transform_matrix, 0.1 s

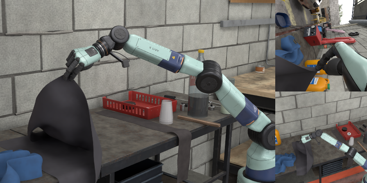R 822 156 1237, 67 -10 -73, 38 90 22, 0, tips -2 51 120, 20 37 120, 8 55 128, -10 43 56, -22 42 51. Camera 687 1647 1524, -7 -97 -22, -100 7 2
matrix: -0.637 0.378 0.672 0.822 0.424 0.900 -0.104 0.156 -0.644 0.219 -0.733 1.237; gripper: 0.000; thumb: -0.002 0.051 0.120; index: 0.020 0.037 0.120; middle: 0.008 0.055 0.128; ring: -0.010 0.043 0.056; little: -0.022 0.042 0.051

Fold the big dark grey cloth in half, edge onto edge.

matrix: -0.599 0.419 0.683 0.804 0.489 0.866 -0.102 0.132 -0.634 0.273 -0.723 1.235; thumb: 0.020 0.084 0.101; index: 0.018 0.030 0.116; middle: 0.004 0.030 0.113; ring: -0.010 0.044 0.055; little: -0.021 0.041 0.051
